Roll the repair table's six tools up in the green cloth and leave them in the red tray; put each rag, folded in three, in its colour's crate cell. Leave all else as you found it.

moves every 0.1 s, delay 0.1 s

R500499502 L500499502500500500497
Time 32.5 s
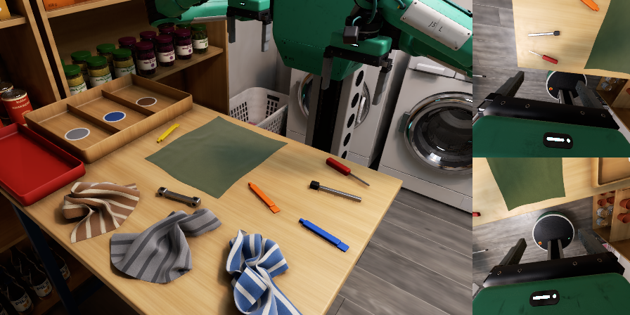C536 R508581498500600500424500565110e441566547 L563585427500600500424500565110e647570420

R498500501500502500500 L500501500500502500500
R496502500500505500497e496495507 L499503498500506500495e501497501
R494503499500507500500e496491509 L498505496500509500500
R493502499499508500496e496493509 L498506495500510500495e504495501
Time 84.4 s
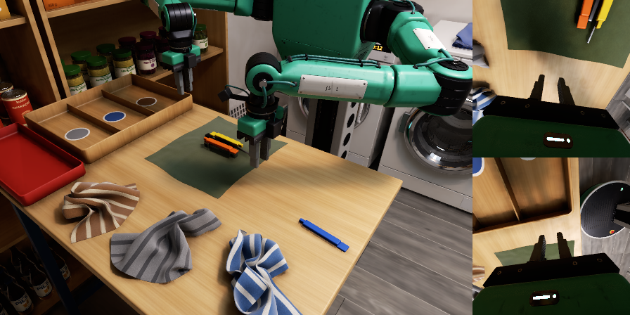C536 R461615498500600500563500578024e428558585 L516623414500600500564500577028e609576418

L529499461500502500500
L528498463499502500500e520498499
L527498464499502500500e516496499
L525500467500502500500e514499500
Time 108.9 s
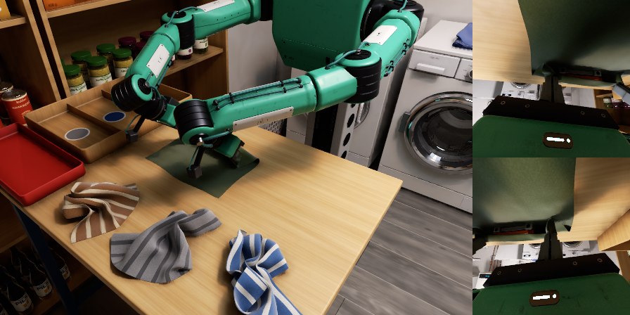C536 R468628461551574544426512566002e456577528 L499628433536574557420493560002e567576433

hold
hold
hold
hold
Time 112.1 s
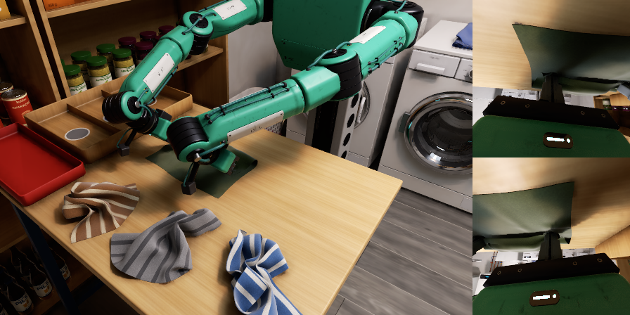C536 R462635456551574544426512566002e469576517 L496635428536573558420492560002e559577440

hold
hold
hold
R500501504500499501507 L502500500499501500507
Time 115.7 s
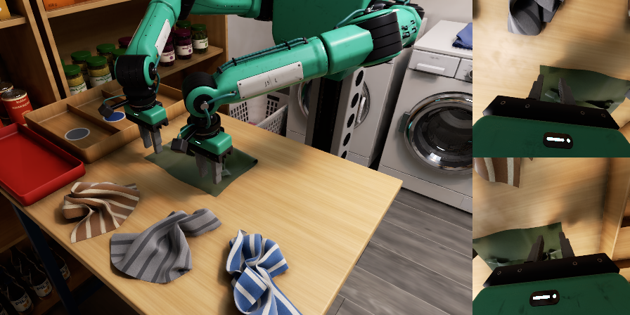C536 R445631440503600503423500564032e457554529 L485630409503600504421500561032e572555432

R500513500499499501500 L501513500
R500514500498499501500 L501513500499500501500
R500511501 L500511500499500501500
R500507501499499501500 L500508500499500501500
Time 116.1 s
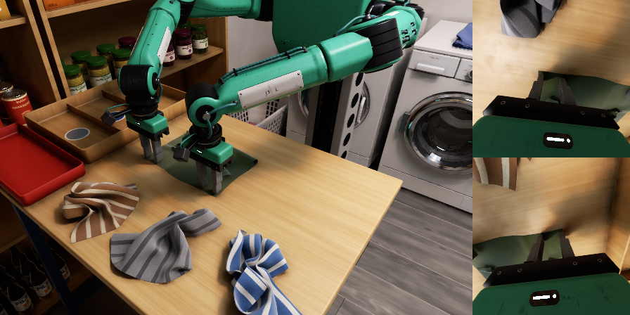C536 R444637440501600501422500563032e456557529 L485636409501600501421500561032e572557431

R501504501
R501503501
hold
hold
L501502500
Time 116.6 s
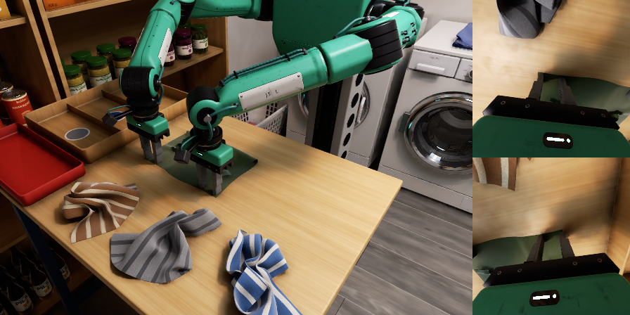C536 R444637440500600500422500563032e456558529 L485637409500600501421500561032e572559431

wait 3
L501503500
hold
R501503501500500500497 L500503501500500500497
R501503500 L500502501
R502503500500500500492 L499502502500500500496
R503502500
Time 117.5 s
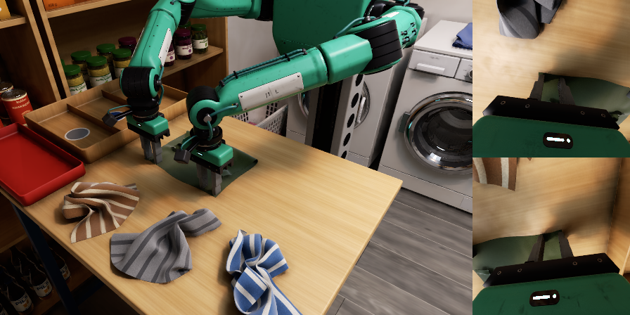C536 R444637439500600500422500563029e456558529 L485637408500600500421500561029e572559431

R503503500500500499497 L499503502500500500496
L499502503
R503502500501500500497 L499502503500500500497
R503503499
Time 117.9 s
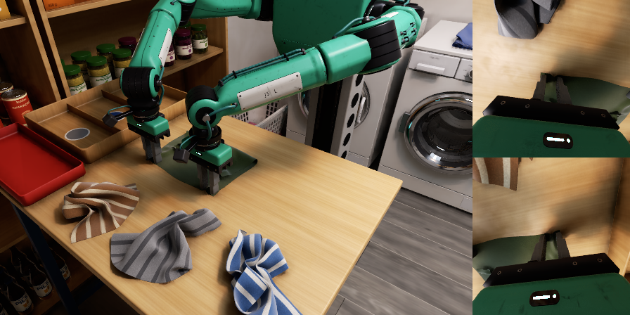C536 R445637439500600500422500563021e456558529 L484637409500600500421500561021e572559431

R503503500500500500496 L499502502501500500496
R502502500 L499503503
R502503500500500499497 L499502503500500500496
L499502503
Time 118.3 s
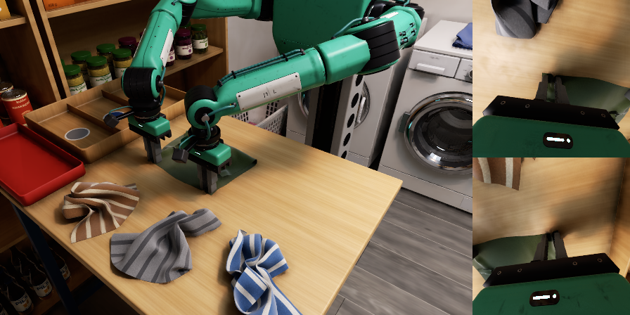C536 R446637438500600500422500563014e457558528 L484637409500600501421500561015e571559432

R502503501500500500497 L499502503500500500497
R503502500 L499503503
R503503500501500500497 L499503502500500500497
L499502502
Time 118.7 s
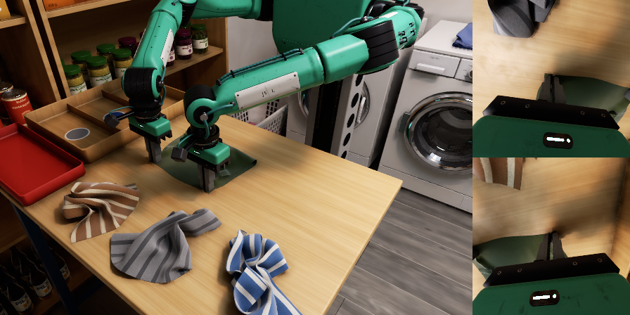C536 R446637438500600500422500563007e457558528 L483637410500600500421500561006e571559432

R502503500 L500502502
R503503500 L499502503
hold
hold
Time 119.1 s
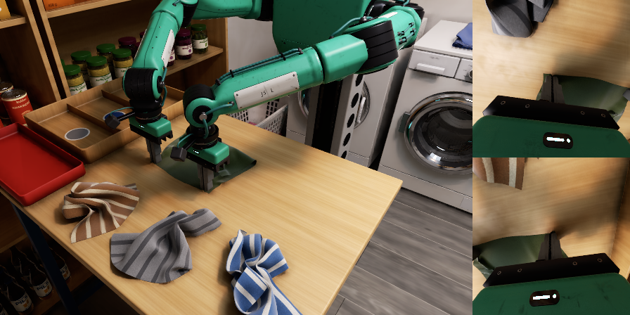C536 R447637438500600500422500563002e458558527 L482637410500600500421500561002e570559432

hold
R503498502499500499500 L502497502
R504493504498500499500 L503492504501501502500
R504487506497500499500 L504486505501501503500
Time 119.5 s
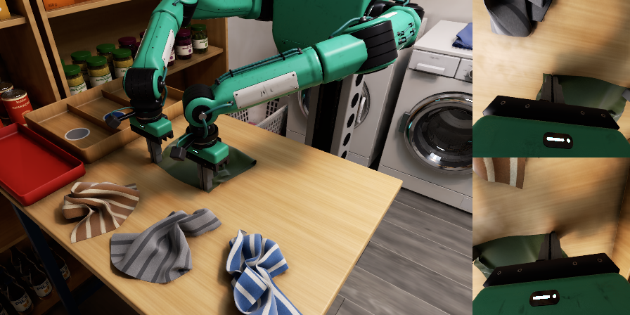C536 R447637438500600500422500563002e457558528 L482637411500600500421500561002e571559432

R506482507496499500500 L505483506500501503500
R506482508496500500500 L505482506500501504500
R506483508496500500500 L506483507500501504500
R507483508495500501500 L508485507499500504500
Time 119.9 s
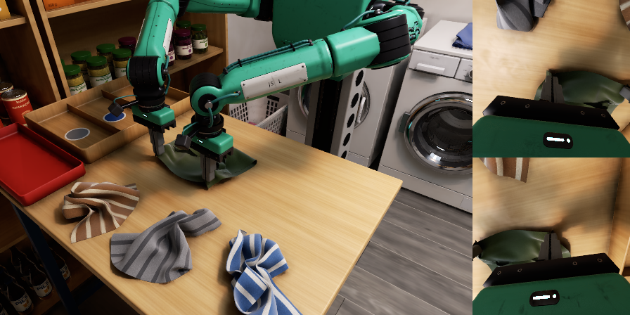C536 R449631440501600495422504562002e453552534 L484631413495600501422495562002e577554430

R509482509495500502500 L508484509498500505500e514486496
R510483511495500502500 L510483511497500505500
R511483512494500503500 L512483512496500506500
R512486513493500504500 L512486513495500506500
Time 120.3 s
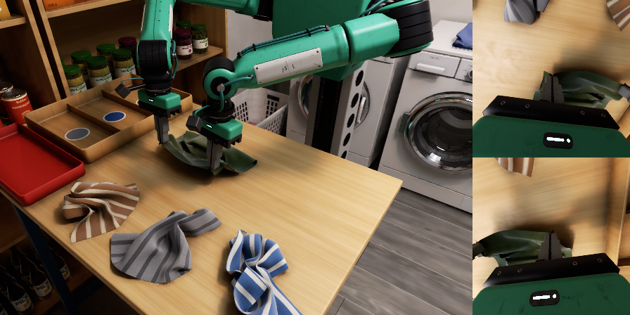C536 R453624444499599487422507562002e449544541 L487624416488599497422492563002e585547427

R512488513493500504500e497482516 L513488514495500506500
R512491513494500503500e499483514 L513490514496500506500
R512493514494500503500 L513492514496500505500
R512494515494500504500 L513494514495499505500
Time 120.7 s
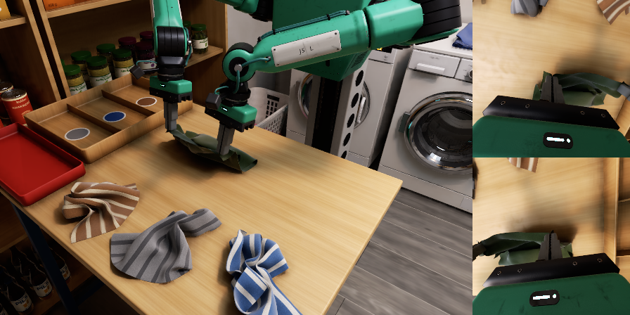C536 R458619449493597477421509561002e448535550 L493619422478597490423490563002e595541426

R513494516494501504500 L513494514495499506500e514488500
R514495516494501504500 L513494515495500506500
R514496515494500505500e498494511 L513496515495500505500
R513500515495500505500e494502510 L513500515495500505500
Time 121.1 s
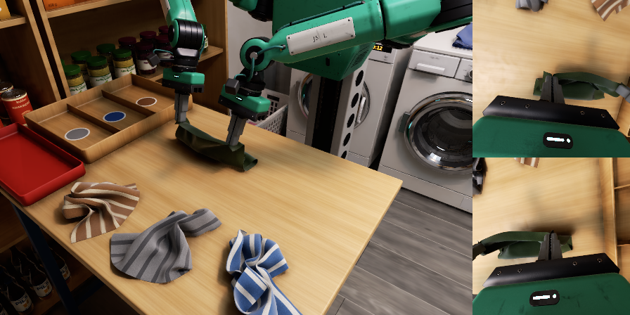C536 R463617456487594467421510561002e448527556 L498617428470594482424488563002e602535426

R513502515495500505500e495501509 L512502515494500505500
R513504516494501505500e495504507 L512503515494499505500
R513506515494501505500e492509507 L513505514494499505500
R511507514494500505500e494509504 L512505513495500505500
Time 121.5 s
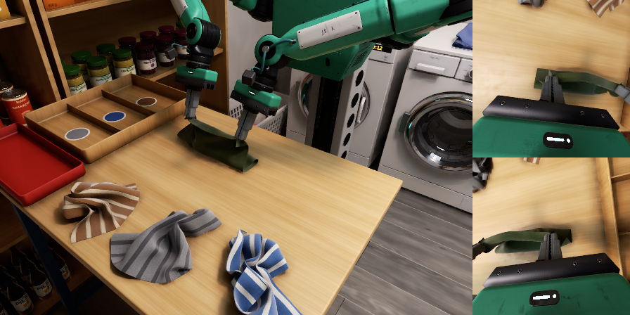C536 R469617462479589459421509561002e445527561 L503618435464589473424488564002e606532427

R511506512495500505500 L511507513495500504500
R511506512496500504500 L510507512495500504500
R510506511496500504500 L510505511496500504500
R508505511496501504500 L509504510496499504500e499503499
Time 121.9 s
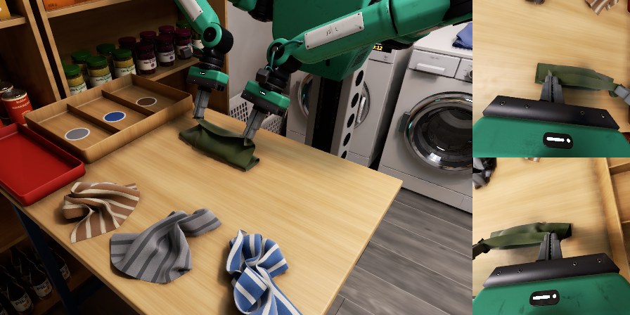C536 R473621468473584452420509560002e444529562 L508621440458584466425488565002e608533426

R508505510496501503500 L509504510496499503500e497502499
R508505510496500503500 L508504510496500503500e498504498
R507505510497500503500 L507504509497500503500e498506498
R507504508497500502500 L507505508498500502500e498507498
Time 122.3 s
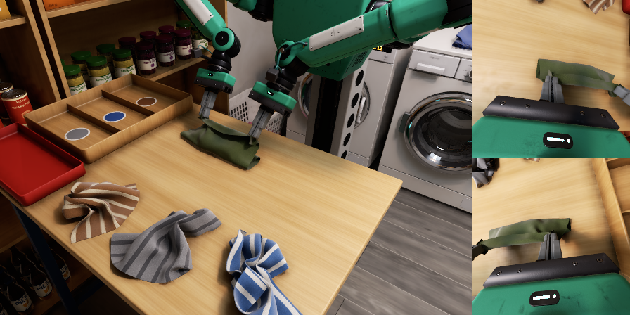C536 R476623472468579447421508560002e443531562 L512623444453579461425488565002e608534426

R508505508498500502500 L507505508498500502500e497507498
R508507508498500502500 L507507509498500502500e496507498
R508508508498500502500 L508508509498500502500
R507508508 L508508509
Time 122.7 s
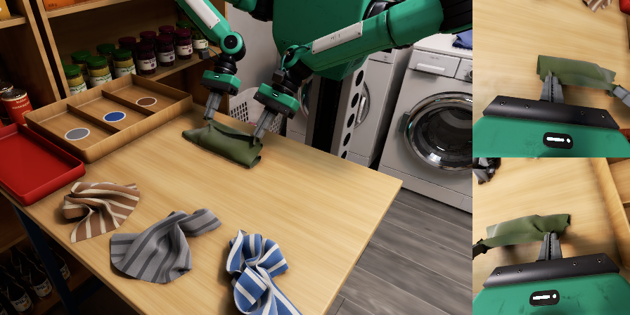C536 R480626476466576445420508560002e442533560 L514625448451577458425488565002e607536425

R507507508499500501500 L506508508499500501500
R506506506 L505507506499500501500
R505505505499500501500 L504505505499500501500
R503503503
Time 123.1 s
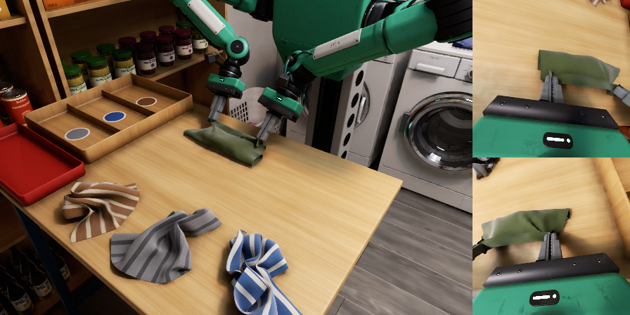C536 R482629478465574443420508560002e442537558 L517629451450575457426488566002e606540424

hold
hold
hold
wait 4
R500502501 L501502501
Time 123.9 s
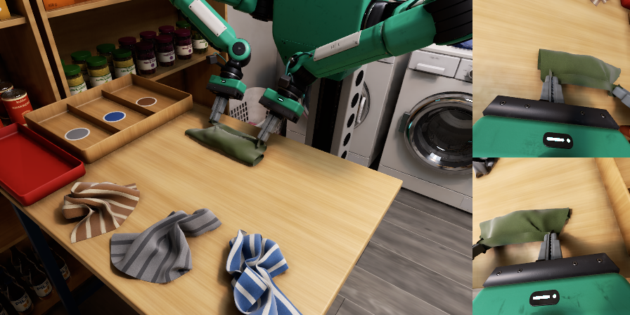C536 R483630479464574443420508560002e442538558 L517630451449574457425488566002e605541423

R500505501 L502505500
R500507502 L502507499
R501507502 L501508499e501513496
R501506502 L501507500e502516495
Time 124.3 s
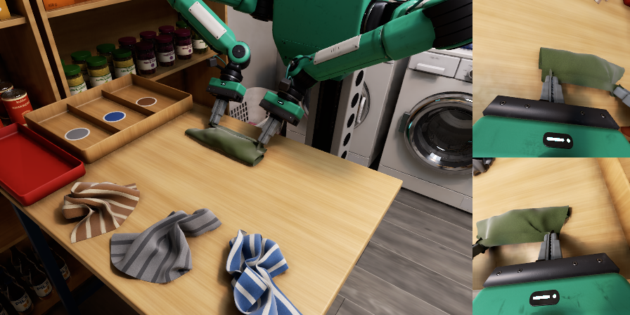C536 R483633479464574443420508560002e441539557 L518632451449574457426488566002e605543423

R500505502 L501505500e502515496
R500503502 Le501509498
hold
hold
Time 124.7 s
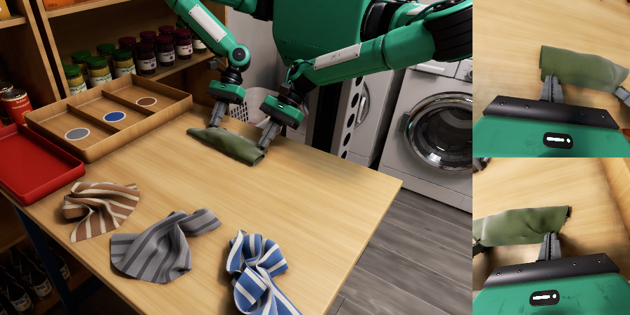C536 R483635479464574443420508560002e441541557 L518634451449574457426488566002e606548421

R500500501500500500507 L501499501500500500514
R499500502500500500517 L502499500500500500517
R499500502 L503499500
R499499503500500500505 L503499500500500500505
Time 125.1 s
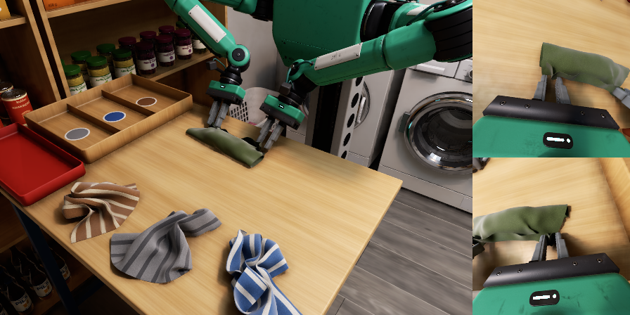C536 R482635480464574443420508560019e441541557 L518634450449574457425488566019e607548421

R499499504 L504499499
R499499505 L505499500
R502497507501500499500 L507498503501500499500
R505495510502500498500e496502508 L509496506502500498500
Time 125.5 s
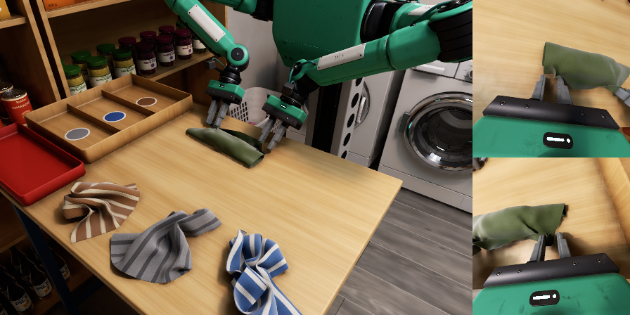C536 R482635482465574443420508560024e440541558 L520634450450575457425488565024e609548421

R506493511503500497500e493505512 L511493507503500497500
R505492511504500496500e496499512 L511491506504500496500
R503488507505501495500e499491511 L509488504505500495500
R502485504507503493500 L508487502505501494500
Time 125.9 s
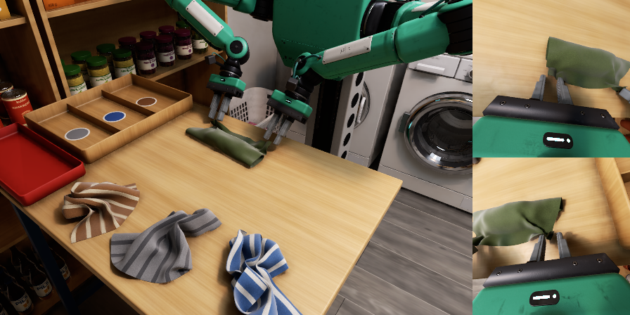C536 R484632486468579447421509560024e438541563 L524631453454580461425488565024e612545421

R502482503508505491500 L508485499506501492500
R502481503508507489500 L508484498507501490500
R503480503508510488500 L508483499507501490500
R503481503508511488500 L509483499507501490500e509482507
